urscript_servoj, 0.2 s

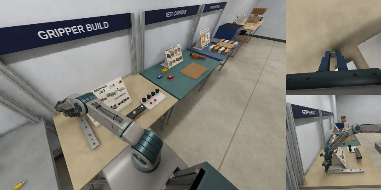R joints -14 76 19 50 -39 49 66, 749 230 39, 23 -11 -97, -42 -91 0, 16. Torso joints 614. Base. Camera -17 97 826, 50 -46 -73, -67 -74 0
servoj([-0.2460, 1.3348, 0.3337, 0.8698, -0.6814, 0.8623, 1.1583])
rq_move(218)
set_torso([0.614])
set_base([0.000, 0.000, 0.0000])

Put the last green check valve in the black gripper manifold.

servoj([-0.2421, 1.2113, 0.3268, 1.0521, -0.6884, 0.8126, 1.1866])
rq_move(255)
